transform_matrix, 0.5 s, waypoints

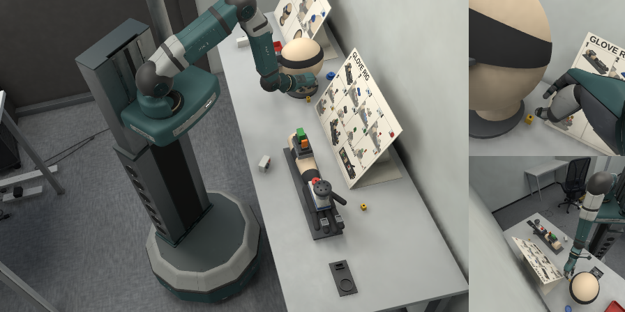R 261 537 87, -8 42 -91, 65 71 26, 14, tips 15 26 124, 16 67 125, 6 44 74. Base. Camera 1012 -603 1383, -47 42 -78, 77 62 -13
matrix: -0.753 0.653 -0.084 0.261 0.569 0.710 0.415 0.537 0.331 0.265 -0.906 0.087; gripper: 0.014; thumb: 0.015 0.026 0.124; index: 0.016 0.067 0.125; middle: 0.006 0.044 0.074
base: 0.000 0.000 0.000

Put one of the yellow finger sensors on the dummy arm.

matrix: -0.701 0.702 -0.131 0.254 0.589 0.672 0.449 0.542 0.403 0.237 -0.884 0.062; index: 0.016 0.067 0.126
base: 0.000 0.000 0.001
